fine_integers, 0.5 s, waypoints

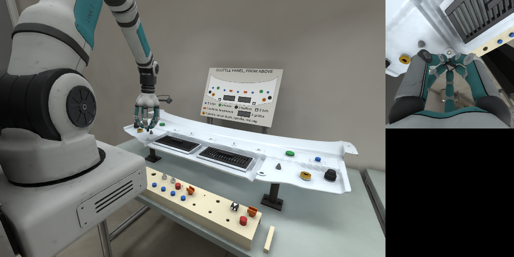R 513 249 217, -9 3 -100, -100 3 9, 27, tips 0 -23 146, 17 -6 146, 12 16 146, -12 17 146, -16 -5 147. Base. Camera -66 -357 485, 80 50 -33, 53 -85 1
51307,24945,21718,21538,-22227,-1287,2686,0,-2324,14595,1697,-585,14635,1242,1629,14561,-1200,1669,14568,-1551,-547,14653,0,0,0

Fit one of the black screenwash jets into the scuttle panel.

51079,25286,21227,21695,-22129,-1289,1235,0,-1101,13983,-6,-56,13630,420,156,13664,-487,298,13780,338,-112,13551,2,-1,0
